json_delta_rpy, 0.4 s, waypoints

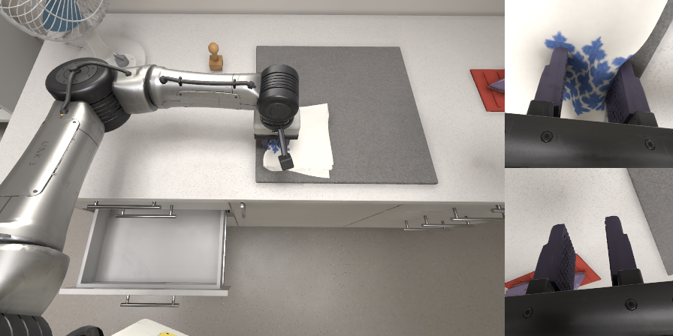R 562 -380 1105, 0 0 -100, 3 100 0, 30. L 492 53 936, 1 -5 -100, -28 96 -6, 37. Base. Camera 213 18 1457, 34 12 -93, 32 -95 0

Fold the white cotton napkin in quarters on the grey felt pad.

{"right": {"position": {"x": 0.0, "y": 0.0, "z": 0.1}}, "left": {"position": {"x": 3.9, "y": -10.2, "z": 0.3}, "grip": 0.00}, "base": {"forward": 0.0, "left": -0.1, "turn_left": 0.0}}
